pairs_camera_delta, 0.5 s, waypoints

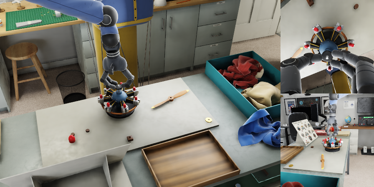R -104 -33 1435, 9 77 63, -97 -7 22, 22, tips 0 -25 159, 15 21 161, -15 19 160. Base. Camera 1014, -1 -78 -62

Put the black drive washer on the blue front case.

position x=+1 y=+15 z=+12 rotation rx=+0.2 ry=+0.0 rz=+0.0 grip=-15 thumb thumb_x=+0 thumb_y=+5 thumb_z=-3 index index_x=+0 index_y=-6 index_z=-2 middle middle_x=+0 middle_y=-3 middle_z=-1 | base forward=+0 left=+0 turn_left=+0.0
